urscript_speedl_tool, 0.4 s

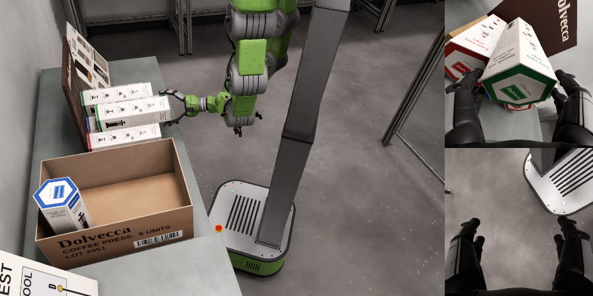R 191 1191 1339, 40 92 -1, -73 31 -61, 126, tips 18 -74 147, 18 74 147, -18 74 147, -18 -74 147. L -201 933 1138, -98 17 3, -13 -86 49, 121, tips 19 68 147, 18 -68 147, -18 -68 147, -18 68 147. Base. Camera 1821, 3 72 70, 100 -5 0

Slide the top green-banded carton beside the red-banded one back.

speedl(in_tool([0.000, -0.001, 0.000, 0.00, 0.00, 0.00]), a=5) # right
rq_move(0) # right
set_thumb([0.000, 0.000, 0.000]) # right
set_index([0.000, 0.000, 0.000]) # right
set_middle([0.000, 0.000, 0.000]) # right
set_ring([0.000, 0.000, 0.000]) # right
speedl(in_tool([-0.039, 0.029, -0.098, 0.02, -0.01, -0.01]), a=5) # left
rq_move(10) # left
set_thumb([0.000, 0.000, 0.000]) # left
set_index([0.000, 0.000, 0.000]) # left
set_middle([0.000, 0.000, 0.000]) # left
set_ring([0.000, 0.003, 0.000]) # left
set_base([0.000, 0.000, 0.000])
